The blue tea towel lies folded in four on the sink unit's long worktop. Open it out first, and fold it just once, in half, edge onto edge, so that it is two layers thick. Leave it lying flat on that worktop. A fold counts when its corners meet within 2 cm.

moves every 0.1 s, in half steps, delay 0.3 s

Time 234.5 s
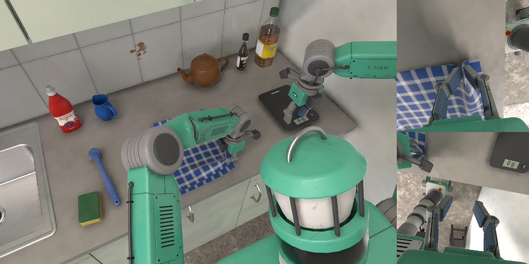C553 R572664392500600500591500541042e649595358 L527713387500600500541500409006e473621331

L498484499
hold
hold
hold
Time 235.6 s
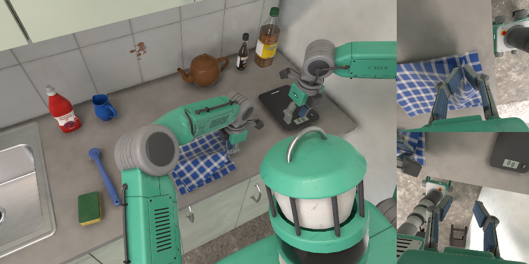C553 R572664392500600500591500541042e649595358 L527701387500600500541500409005e472616328

R443538484500500500505 L432444540502528501500
R437544481 L425436540502532501500
R437546478 L423438539502532501500
R435552482 L426450539501530503500
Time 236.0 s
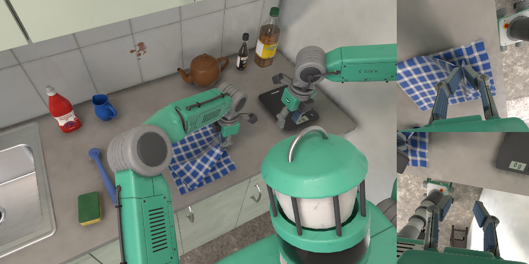C553 R566668390500600500591500541044e646597362 L519694392500600501530501405005e468616327

R431558484 L425460536501526503500
R424564488 L424470533502524501500
R423566487e407516526 L422474532502524501500e478524506
R423566487 L423476530501526503500e483530509
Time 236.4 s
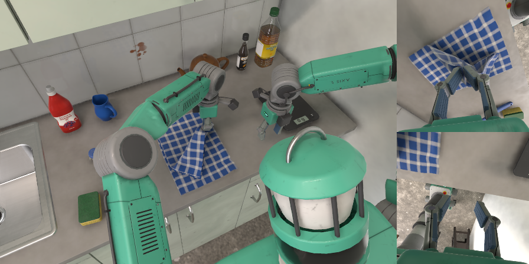C553 R553680387501600500591499541047e632596367 L503683400500600501508501400005e461617326

R424568488 L423476530503524504500
R431574489 L435480526502520501500
R441578490 L450484520502516501500
R461578492 L473490508
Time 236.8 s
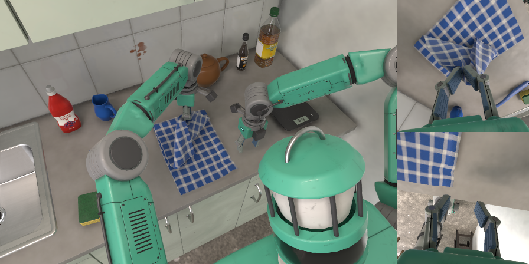C553 R537694384501600500591499541047e613599372 L487678407499600502491502400005e457620327

R479572493e450536516 L491494500
R493552496
R498534499
R501520498
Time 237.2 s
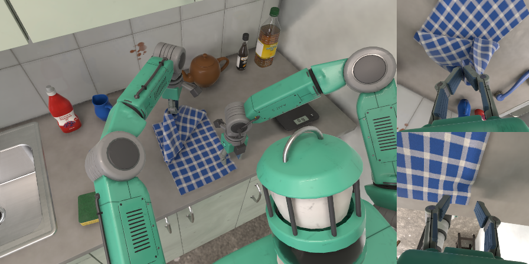C553 R526711382501600499591499541047e597607377 L478676411499600503482502402005e455623327

R503514499
hold
R504504500501500498488 L502498497500502500500
R503504499501500498500 L501498498
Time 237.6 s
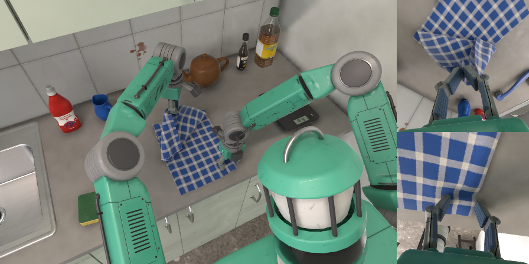C553 R525718382500600500591500541047e592611378 L478676411499600503482502402005e455623327

R503504499501500498490
hold
R504504500
R504504500501500498490
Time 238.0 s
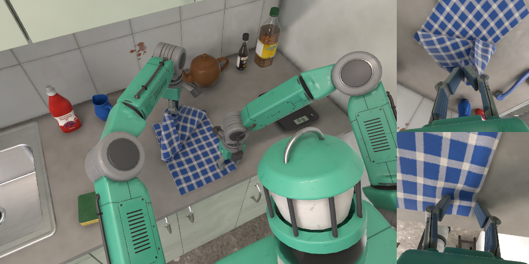C553 R525718382499600500591501541047e592611378 L478676411499600503481502402005e455623327

R503504499501500498490
R503504499501500498490
R505502498501500498490
R505502498
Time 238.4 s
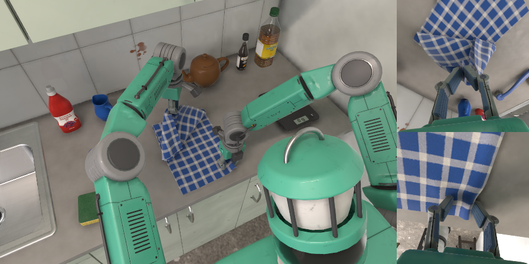C553 R525718382499600500591501541037e593611378 L478676411499600503481502402005e455623327

R503502499501500498490
R503502499501500498490
R504500500501500498490
R504492500
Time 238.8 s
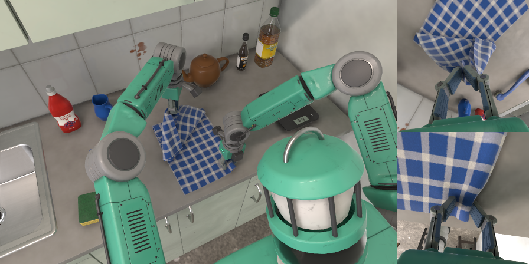C553 R525718382499600500591501541028e593611378 L478676411499600503481502402005e455623327

R503482499501500498490
R501466498500500500490
R501452498500500500494
R501450498500500500495e514482492
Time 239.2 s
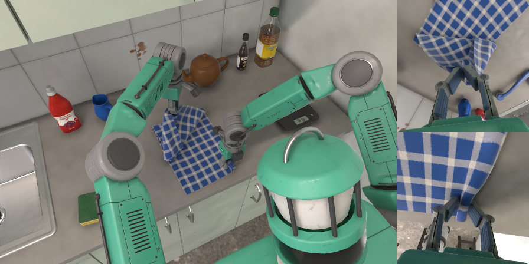C553 R526717382500600500591500541015e593611378 L478676411499600503481502402005e455623327

R501456498
R499472497
hold
hold
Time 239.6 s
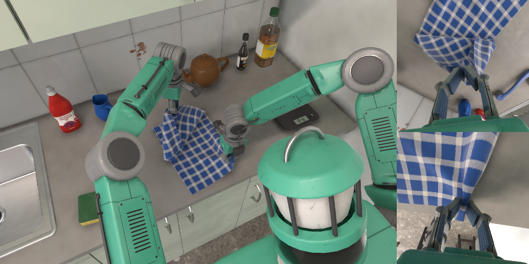C553 R526709383500600500591500541007e596607377 L478676411499600503481502402005e455623327

hold
hold
hold
R504498497 L502496497
L504496497
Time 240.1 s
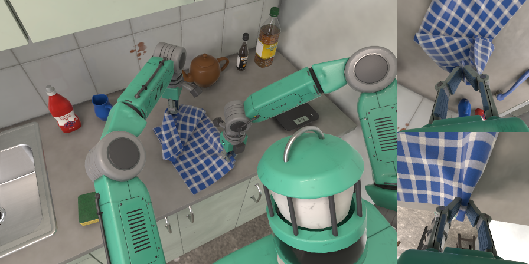C553 R525707382500600500591500541007e597606376 L478676411499600503481502402005e455622327

hold
R501496498 L502498497
hold
hold
hold
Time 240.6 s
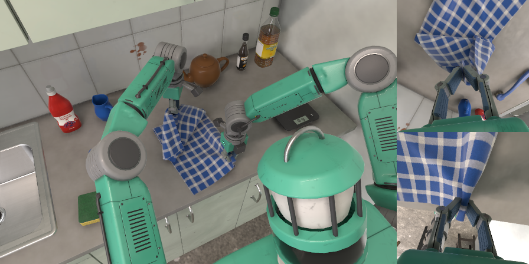C553 R526707383500600500591500541007e597606376 L479676411499600503481502402005e456622327

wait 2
R512484507503494499500 L498488492502504501500
R528466520504486500500 L494476485503508502500
R545444534506476501500 L492462477506514506500
R556432543507468499500 L490454474506518506500
R561426550507464499500e581490495 L491450472506520506500
R561426550509464500500 L488450473506520506500
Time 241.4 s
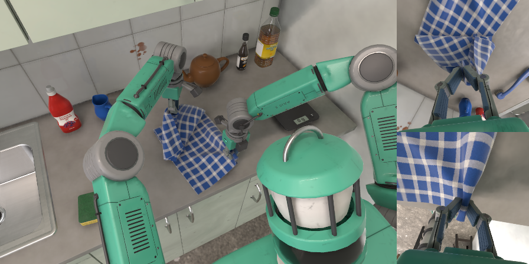C553 R528704385500600502589499545007e601605376 L478674410498600504478503402005e454621326

R561426550509464500500 L488450473506520506500
R560426549510466499500 L486450472506520506500
R561426550510466499500 L484452471506520506500
R558426548509464500500 L481456473506520506500e476484477
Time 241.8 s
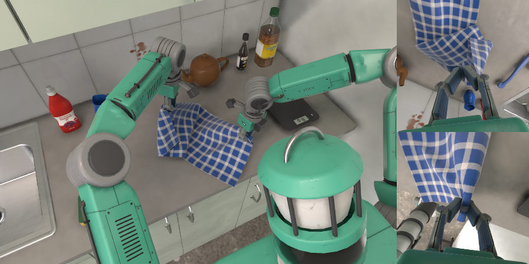C553 R540690395498600507576497565007e618602375 L476665405495599509465507406005e450614320

R553424553509464500500 L478458474506520506500e474488476
R546428553510466499500 L475464475506518506500e474490476
R527446538508472498500e530534517 L477472480506514506500
R512466523508480498490e522560538 L479480484504510505500
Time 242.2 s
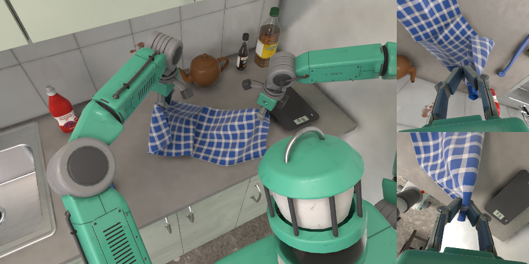C553 R553675406494599512557493582006e635603373 L473655400492599515452509413005e445608313

R498482512509484496500e512592560 L482486488504508505500
R499482513508486498500e506616567 L483488490503508506500
R506482515507492499500e500620562 L484486488503508506500
R509488512504496500500e492600546 L484486487504508505500
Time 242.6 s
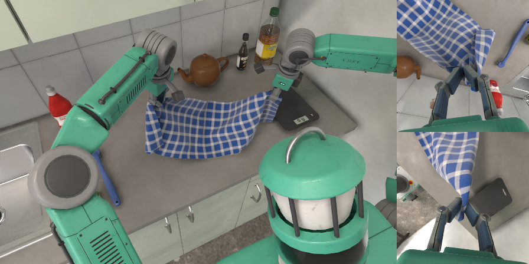C553 R560664415492598517539488591005e643609375 L469650396490598520443511419005e440605308

R504492505504498500500e487570532 L484486487504508505500
Re488538516
L494494494502502501500
hold
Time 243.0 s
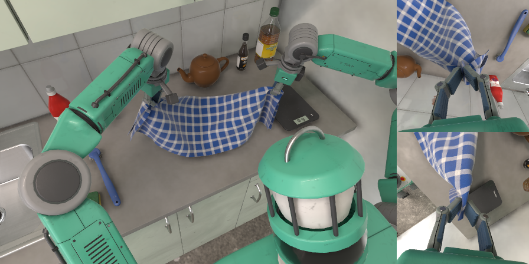C553 R561661418491597521532483593005e644631386 L466648395487597523438510422005e438604304

hold
L500498496
hold
hold
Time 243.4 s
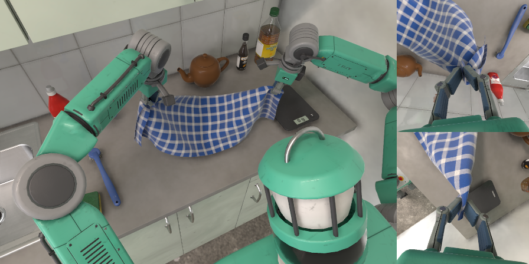C553 R561661419491597522532482593005e643636388 L464647394487596524436510424005e437603303

R497496496
hold
hold
hold
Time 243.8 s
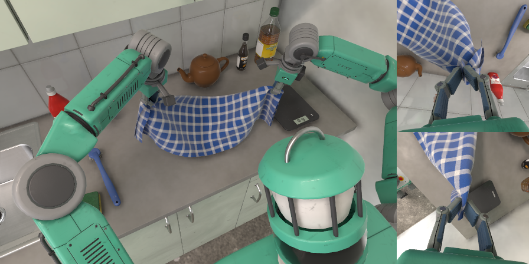C553 R561661419491597522532482593005e643636388 L464647394487596524436510424005e437603303

hold
hold
hold
hold
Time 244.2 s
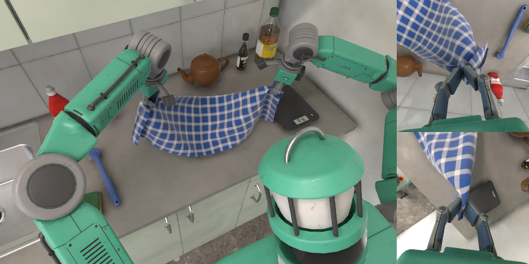C553 R561661418491597522532482593005e643636388 L464647394487596524436510424005e437603303

hold
hold
hold
hold
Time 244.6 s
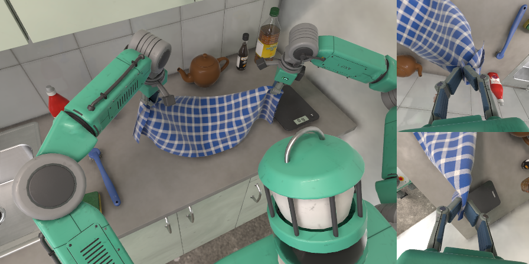C553 R561661418491597522532482593005e643636388 L464647394487596524436510424005e437603303

hold
hold
hold
hold
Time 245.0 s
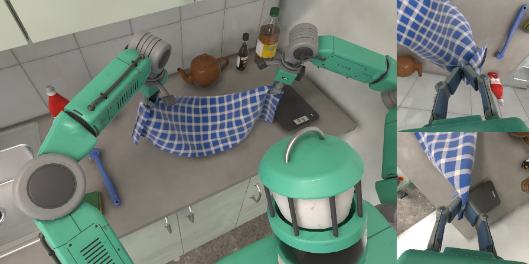C553 R561661418491597522532482593005e643636388 L464647394487596524436510424005e437603303

hold
hold
hold
hold
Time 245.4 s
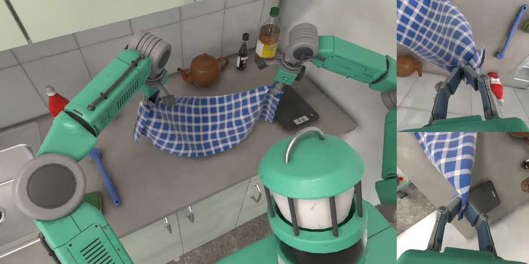C553 R561661418491597522532482593005e643636388 L464647394487596524436510424005e437603303

hold
hold
hold
hold
